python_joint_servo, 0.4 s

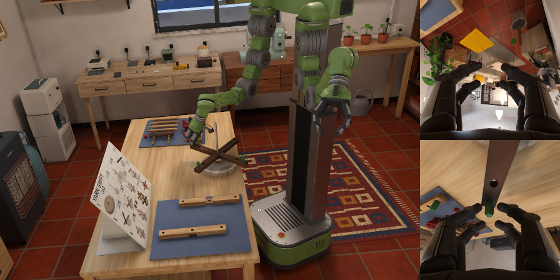R joints -23 12 16 75 116 117 119, 567 -95 113, 27 -35 -90, 76 65 -3, 26, tips 18 -21 146, 18 20 147, -18 17 145, -18 -17 145. L joints 68 -5 77 73 155 126 30, 356 672 462, 54 47 -70, -66 76 0, 37, tips 19 27 146, 18 -26 146, -18 -26 146, -18 26 147. Torso joints 836. Base. Camera 1081 1455 1032, -32 -81 -50, -91 41 -7
right.servo_j([-0.401, 0.205, 0.275, 1.316, 2.031, 2.033, 2.084])
right.gripper.move(0.026)
right.move_thumb(0.018, -0.021, 0.146)
right.move_index(0.018, 0.020, 0.147)
right.move_middle(-0.018, 0.017, 0.145)
right.move_ring(-0.018, -0.017, 0.145)
left.servo_j([1.195, -0.084, 1.335, 1.271, 2.713, 2.193, 0.516])
left.gripper.move(0.037)
left.move_thumb(0.019, 0.027, 0.146)
left.move_index(0.018, -0.026, 0.146)
left.move_middle(-0.018, -0.026, 0.146)
left.move_ring(-0.018, 0.026, 0.147)
torso.move(0.836)
base.move(0.000, 0.000, 0.000)

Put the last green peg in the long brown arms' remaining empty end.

right.servo_j([-0.401, 0.193, 0.308, 1.337, 1.997, 2.092, 2.035])
right.gripper.move(0.028)
right.move_thumb(0.018, -0.022, 0.146)
right.move_index(0.018, 0.022, 0.147)
right.move_middle(-0.018, 0.021, 0.146)
right.move_ring(-0.018, -0.022, 0.146)
left.move_thumb(0.019, 0.026, 0.146)
left.move_middle(-0.018, -0.025, 0.146)
